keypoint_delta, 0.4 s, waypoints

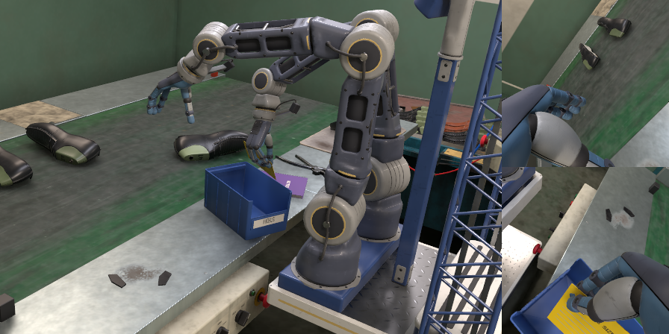R 107 644 1548, 42 90 7, -66 35 -66, 0, tips 13 35 104, 18 44 106, 2 43 104, -10 40 102. L -137 464 1357, 0 100 0, 85 0 -53, 81, tips 13 10 103, 18 -89 104, 3 -89 105, -11 -90 102. Camera 854, 4 39 92, 100 -9 0

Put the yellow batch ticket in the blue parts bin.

R487511554518491464516491466t503532482i498478489m501494496r501497499 L500500500
